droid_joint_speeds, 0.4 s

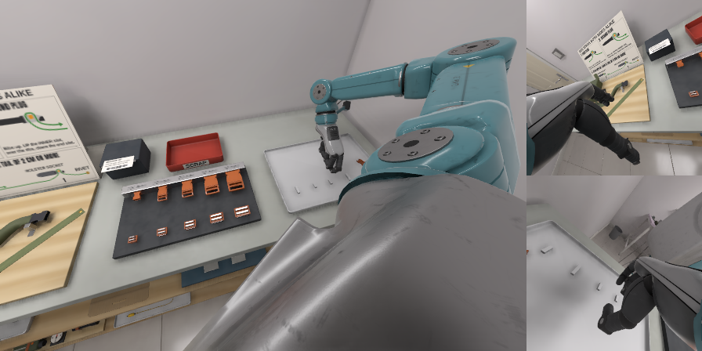R joints 51 94 -71 96 114 -93 -145, 228 -510 61, 0 1 -100, -79 62 0, 28, tips 16 17 107, 16 76 107, 6 44 74. L joints 52 36 -24 129 41 -115 44, 462 226 227, 0 0 -100, -100 0 0, 96, tips 15 12 123, 21 -106 124, 4 -106 125. Torso joints 328. Base. Head -49 52. Camera 110 -57 527, 41 -47 -78, -75 -66 0

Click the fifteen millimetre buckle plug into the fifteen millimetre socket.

[-0.13, 0.12, -0.09, -0.25, -0.28, -0.02, -0.84, 0.71, 0.000, 0.000, 0.000, 0.000, 0.000, 0.000, 0.000, 0.000, 0.000, 0.00, 0.00, 0.00, 0.00, 0.00, 0.00, 0.00, 0.00, 0.000, 0.000, 0.000, 0.000, 0.000, 0.000, 0.000, 0.000, 0.000, 0.000, 0.000, 0.000, 0.000, 0.00, 0.00]
